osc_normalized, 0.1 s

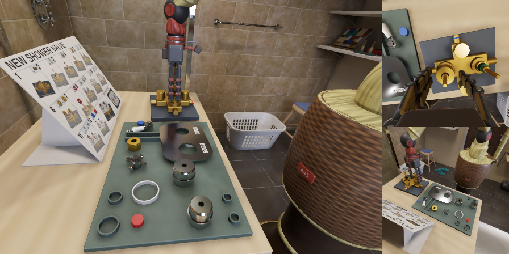R 514 -409 97, -1 2 -100, -16 -99 -1, 68. Camera 631 310 372, -23 -83 -51, -97 22 8

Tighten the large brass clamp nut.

[0.000, 0.000, 0.000, 0.000, 0.000, 0.000, 0.58]
